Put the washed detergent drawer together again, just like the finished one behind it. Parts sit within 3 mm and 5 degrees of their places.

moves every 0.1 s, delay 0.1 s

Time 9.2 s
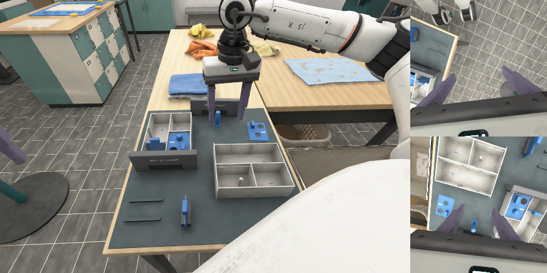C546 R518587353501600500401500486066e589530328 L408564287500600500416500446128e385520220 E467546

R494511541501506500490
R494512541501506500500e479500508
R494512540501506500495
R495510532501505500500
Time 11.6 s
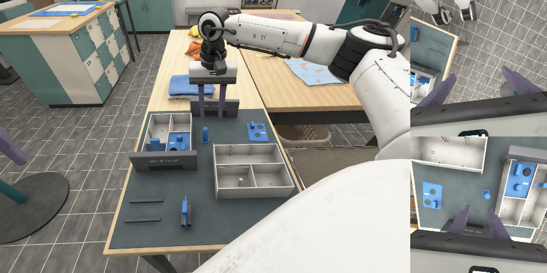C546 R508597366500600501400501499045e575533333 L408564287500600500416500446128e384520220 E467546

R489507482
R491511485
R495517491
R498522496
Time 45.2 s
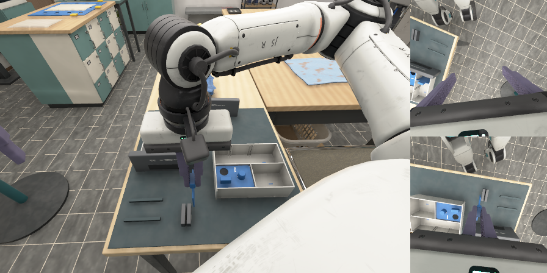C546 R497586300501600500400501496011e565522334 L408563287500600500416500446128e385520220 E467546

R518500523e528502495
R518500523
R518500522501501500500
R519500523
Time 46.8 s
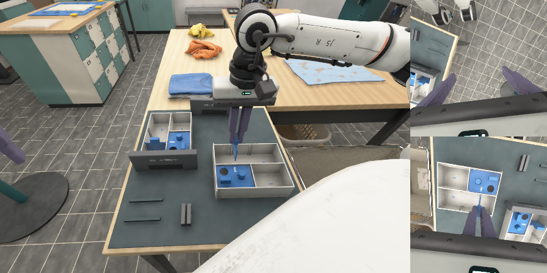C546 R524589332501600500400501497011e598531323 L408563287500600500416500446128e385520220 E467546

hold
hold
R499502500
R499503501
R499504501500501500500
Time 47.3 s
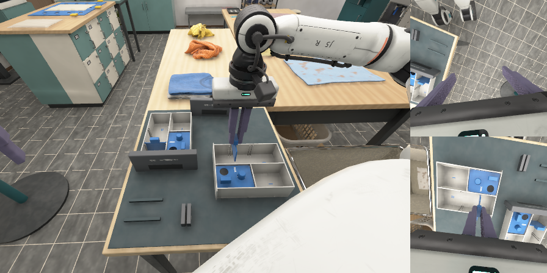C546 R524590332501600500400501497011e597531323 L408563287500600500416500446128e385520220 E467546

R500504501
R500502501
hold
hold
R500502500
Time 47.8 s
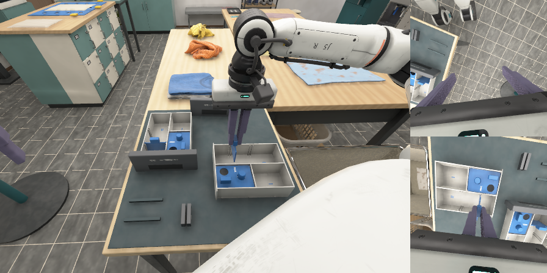C546 R523591332501600500400501498011e597532323 L408563287500600500416500446128e385520220 E467546

R500504500
R500505500
R500506501
R500506501
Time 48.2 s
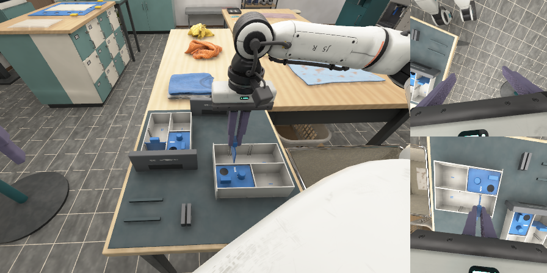C546 R523593332501600500400501498011e597532323 L408563287500600500416500446128e385520220 E467546

R500505500
R500504500
R500504500
hold
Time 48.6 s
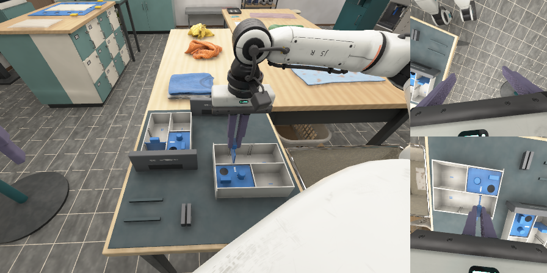C546 R523595332501600500400501498011e598533323 L408563287500600500416500446128e385520220 E467546

R500501500
hold
hold
R500502500
R499503500
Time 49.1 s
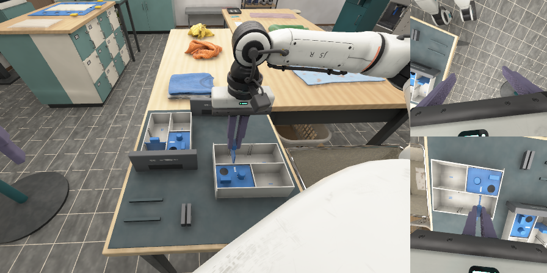C546 R523596332501600500400501498011e598533323 L408563287500600500416500446128e385520220 E467546

R499505500
R500506500
R500506501
R500506501
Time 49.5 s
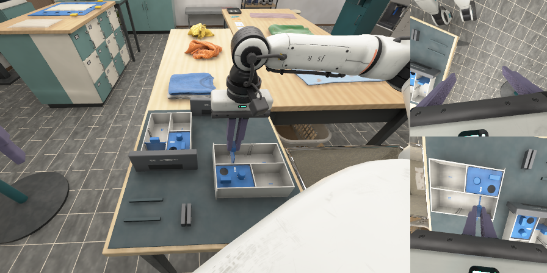C546 R523598332501600500400501498011e597534323 L408563287500600500416500446128e385520220 E467546

R500506500
R500507500
R500507500
R500507501
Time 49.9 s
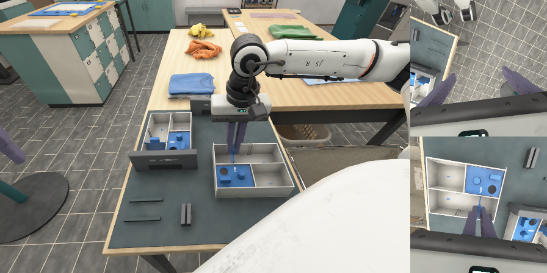C546 R523601333501600500400501498011e597534323 L408563287500600500416500446128e385520220 E467546

R500507500
R500507500
R500507500
R500506500
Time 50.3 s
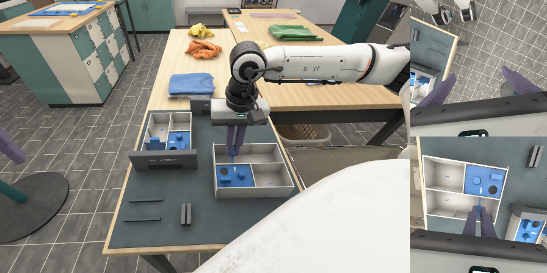C546 R523604333501600500400501498011e597535323 L408563287500600500416500446128e385520220 E467546

R501506500
R500507500
R500508500
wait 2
R501506500
R501504500e502497498
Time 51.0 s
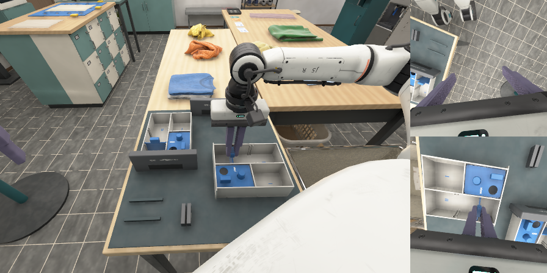C546 R523604333501600500400501498011e597536324 L408563288500600500416500446128e385520221 E467546

R501503500
R500501500500500500515
hold
hold
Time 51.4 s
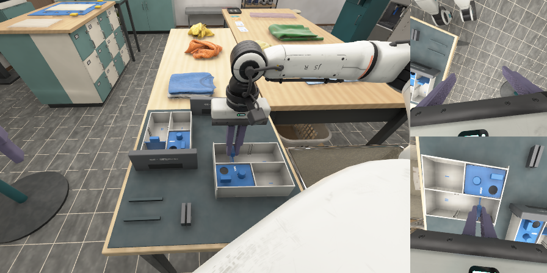C546 R523603333501600500400501498011e598534323 L408562287500600500416500446128e385519220 E467546

hold
hold
hold
R501495500
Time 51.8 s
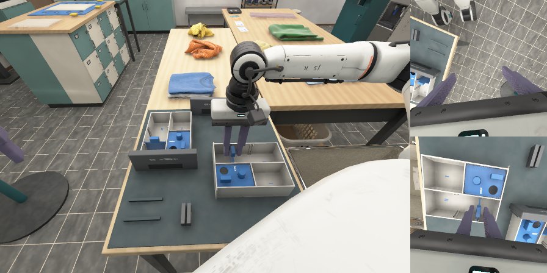C546 R523604333501600500400501498026e598534323 L408562287500600500416500446128e385519220 E467546

R501490501
R500485500
R500482500
R499484500
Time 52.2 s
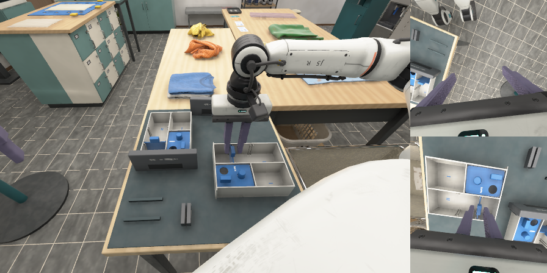C546 R523600333501600500400501498026e598533323 L408562287500600500416500446128e385519220 E467546

R499489500
R499494500
R500498500
hold
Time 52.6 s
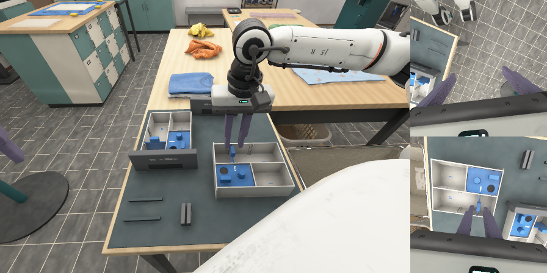C546 R523595333501600500400501498026e598532323 L408563287500600500416500446128e385519220 E467546

hold
R500500505500504500500
R499500510500508500505
R497499516500513500500
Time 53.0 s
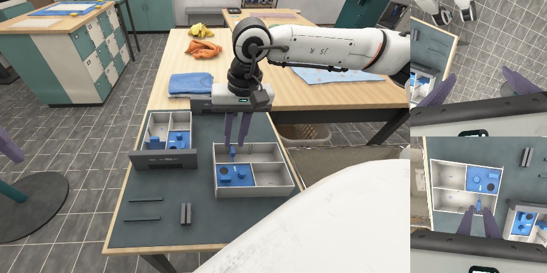C546 R523594334501600500400501502026e597532323 L408562287500600500416500446128e385519220 E467546

R496499521500516500503
R496499522500518500500
R496499522501518500500
R496499523501518500500
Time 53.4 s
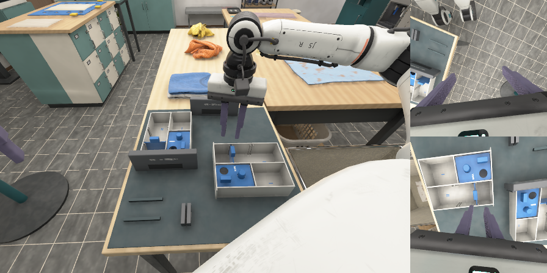C546 R522594343501600500404501527029e595532325 L408563287500600500416500446128e385519220 E467546

R496499523500518500503
R496499523500518500500
R496499523501518500504e491495504
R496499523501517500500
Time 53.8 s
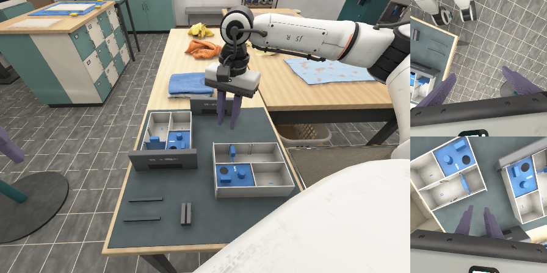C546 R520594353501600499415501553033e590531327 L408563287500600500416500446128e385519220 E467546

R496498523501517501500
R496499523501518500500
R496499523501518500500
R495498522501518500500
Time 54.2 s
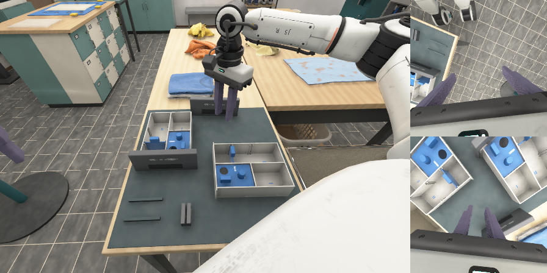C546 R518593363501600500432501574033e586530329 L408563287500600500416500446128e385519220 E467546

R495498522501517500504
R496498522500517500500
R496498523500518500505
R495499524501518500500
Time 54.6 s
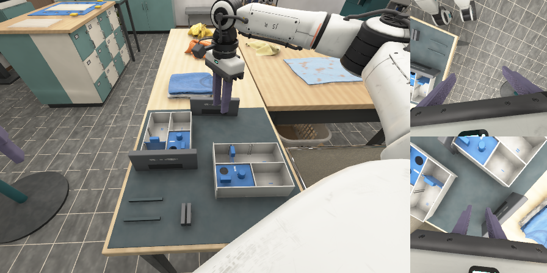C546 R516592373501600499455501589038e579530332 L408563287500600500416500446128e385519220 E467546

R496499524501518500500
R497499523501518500500
R496500523501517501500
R496502523501517501505
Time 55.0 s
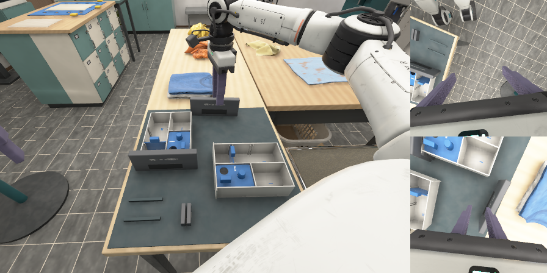C546 R515592384501600499481501598038e571529334 L408563287500600500416500446128e385519220 E467546

R496504522501516500500
R497508518501512499497
R498510514501507500500
R499506508501503500500
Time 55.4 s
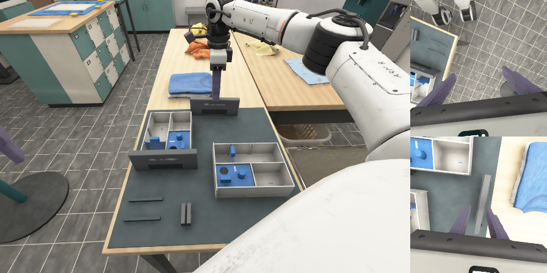C546 R513594392500600499502501600043e562530335 L408563287500600500416500446128e385519220 E467546

R499502502501501500507
hold
hold
hold
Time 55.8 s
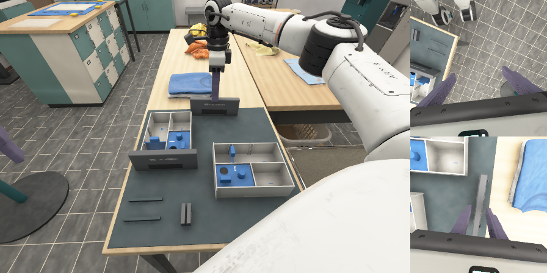C546 R513595393500600500504500600040e561531335 L408563287500600500416500446128e385519220 E467546

hold
R500501500
R500504500500500500496
R501507500
R501508500499500500493
R500508500
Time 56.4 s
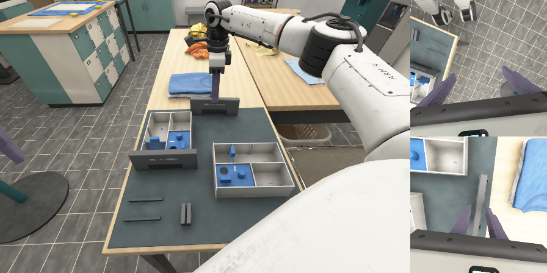C546 R513597393500600500504500600040e561532335 L408563287500600500416500446128e385519220 E467546

R499508500
R500507500
R500505500
R500503500
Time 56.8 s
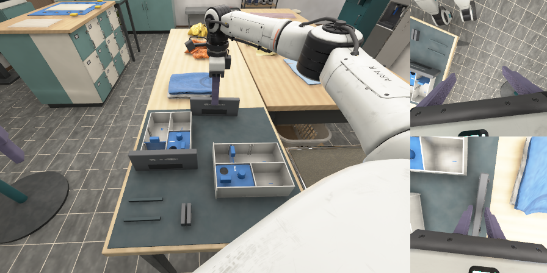C546 R513600393500600499504501600033e560533335 L408563287500600500416500446128e385519220 E467546

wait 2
R500499500500500500467
hold
R500500500
hold
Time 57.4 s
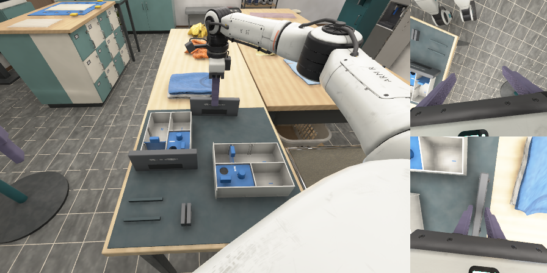C546 R513601393500600499504501600033e560534335 L408563287500600500416500446128e385519220 E467546

hold
hold
hold
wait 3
R500493500
